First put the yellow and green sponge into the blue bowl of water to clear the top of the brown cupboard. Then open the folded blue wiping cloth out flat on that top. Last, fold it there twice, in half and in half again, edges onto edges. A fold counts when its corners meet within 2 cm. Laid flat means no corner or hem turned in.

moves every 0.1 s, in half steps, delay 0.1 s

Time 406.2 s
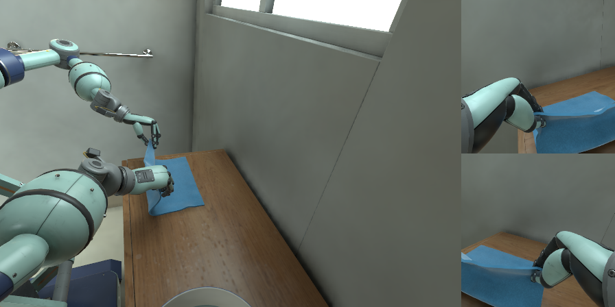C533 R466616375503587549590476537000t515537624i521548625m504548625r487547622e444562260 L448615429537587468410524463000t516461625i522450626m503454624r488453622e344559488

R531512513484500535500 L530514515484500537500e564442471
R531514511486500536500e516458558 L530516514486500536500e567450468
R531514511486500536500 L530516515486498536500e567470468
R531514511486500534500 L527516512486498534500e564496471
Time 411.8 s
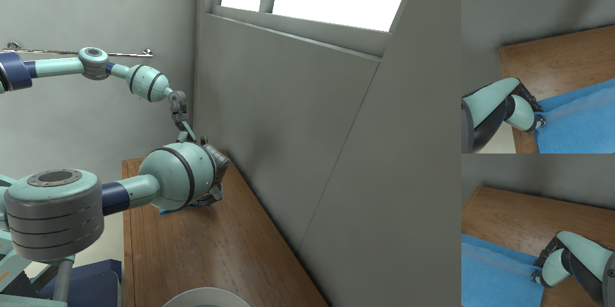C533 R490630384435573521575558531000t514537624i521548625m504548625r487547622e453561298 L469629438469574440424443469000t517461625i522449626m503454624r488453622e381559468

hold
hold
hold
hold
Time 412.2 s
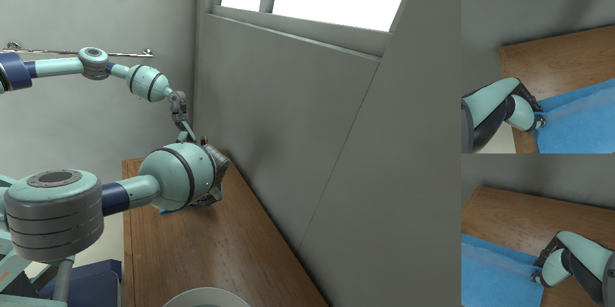C533 R489630383435573521575558531000t514537624i521548625m504548625r487547622e453561298 L469629438469574440424443469000t517461625i522449626m503454624r488453622e381559468

Rt506538480i497477488 Lt504460478m502509495
Rt504526488i498487494m500497497r500506501 Lt502472486i498515493m501501497r499494501
Rt502503497i500509501m499512500r499517501 Lt499498497i499495499m501486501r499487501
Rt500486500i500520501m500525502r500523500 Lt498516500i499483500m500479502r499477500
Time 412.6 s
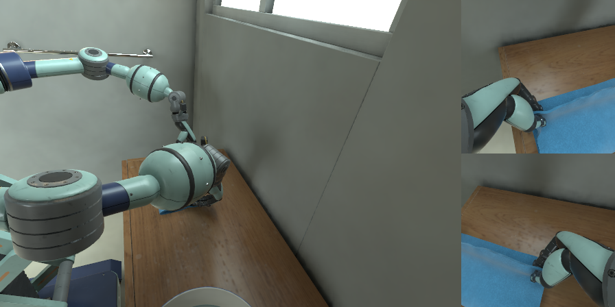C533 R490630383435573521575558531000t515537624i524548625m504550625r487550622e453561298 L469629438469574440424443469000t517460624i522447626m503452624r487450622e381559468

Rt500482500i497523500m500521500 Lt498520500i499481500m501477501r500483500
Rt500482501i498519499m500514499r501511499 L496498499t499520501i499482499m501483500r501491499
R496498499t500493501i498508500m500504499 Lt500508500i500493499m501489500r501490500
Rt500499500i499502500m500501500 Lm500492500r501491500
